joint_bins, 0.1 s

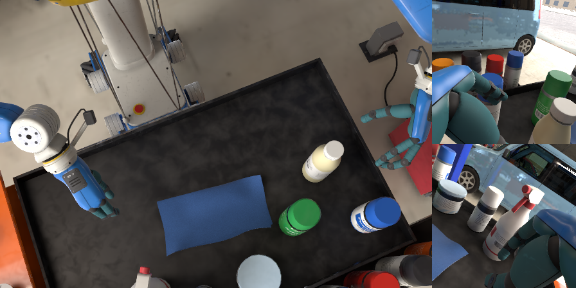R joints 47 71 -57 123 30 -52 80, 583 -176 1061, 24 21 -95, 97 2 25, 13, tips 15 27 125, 15 67 125, 6 43 74. L joints 53 63 -47 46 136 -64 -17, 685 375 1099, -10 -74 -66, -99 14 -1, 85, tips 15 4 124, 21 -94 128, 4 -97 125. Torso joints 723. Base. Camera 800 -41 2013, -25 11 -96, 39 92 1

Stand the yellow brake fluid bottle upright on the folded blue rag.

128 128 128 128 128 128 128 35 128 128 128 128 128 128 128 128 128 127 125 129 123 128 126 125 224 128 128 128 128 128 128 128 128 128 128 128 128 128
